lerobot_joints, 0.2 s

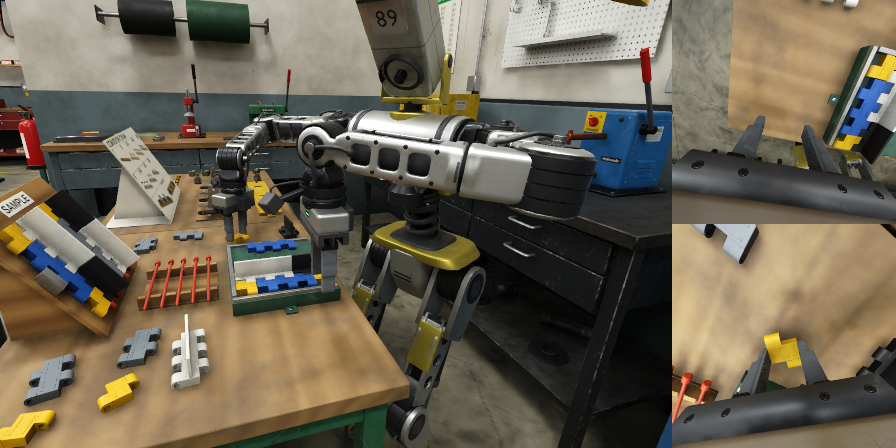R joints 74 83 -87 124 -99 81 -67, 332 -340 35, 0 0 -100, -95 -32 0, 38. L joints 92 38 -86 105 93 -94 43, 426 135 131, 0 0 -100, -42 -91 0, 52. Torso joints 404. Base. Camera 773 540 412, -64 -69 -34, -74 67 2
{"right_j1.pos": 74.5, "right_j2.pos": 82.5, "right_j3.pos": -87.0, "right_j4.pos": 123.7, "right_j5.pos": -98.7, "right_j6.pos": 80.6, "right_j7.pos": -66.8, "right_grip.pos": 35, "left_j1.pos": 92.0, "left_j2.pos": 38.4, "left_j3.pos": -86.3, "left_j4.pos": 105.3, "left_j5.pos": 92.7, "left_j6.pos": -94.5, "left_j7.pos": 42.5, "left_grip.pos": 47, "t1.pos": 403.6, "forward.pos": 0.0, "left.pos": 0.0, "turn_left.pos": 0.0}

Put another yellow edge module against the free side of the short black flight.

{"right_j1.pos": 77.4, "right_j2.pos": 83.0, "right_j3.pos": -83.7, "right_j4.pos": 125.5, "right_j5.pos": -94.9, "right_j6.pos": 85.6, "right_j7.pos": -65.6, "right_grip.pos": 0, "left_j1.pos": 92.0, "left_j2.pos": 38.4, "left_j3.pos": -86.3, "left_j4.pos": 105.3, "left_j5.pos": 92.7, "left_j6.pos": -94.5, "left_j7.pos": 42.5, "left_grip.pos": 47, "t1.pos": 403.6, "forward.pos": -0.1, "left.pos": 0.0, "turn_left.pos": 0.0}
